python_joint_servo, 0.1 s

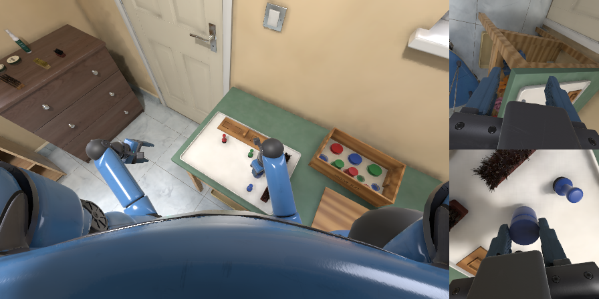R joints -13 -8 120 0 -112 162, 369 -147 74, 1 1 -100, -52 86 0, 41. L joints 39 0 111 29 -102 35, 436 371 98, 39 -29 -87, 81 -34 48, 66. Torso joints 671. Base. Camera 94 2 817, 46 1 -89, 3 -100 0
right.servo_j([-0.231, -0.139, 2.103, 0.004, -1.950, 2.832])
right.gripper.move(0.041)
left.servo_j([0.687, 0.000, 1.942, 0.506, -1.775, 0.606])
left.gripper.move(0.066)
torso.move(0.671)
base.move(0.000, 0.000, 0.000)

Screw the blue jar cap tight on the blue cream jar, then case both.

right.servo_j([-0.240, -0.127, 2.182, 0.047, -1.968, 2.641])
right.gripper.move(0.031)
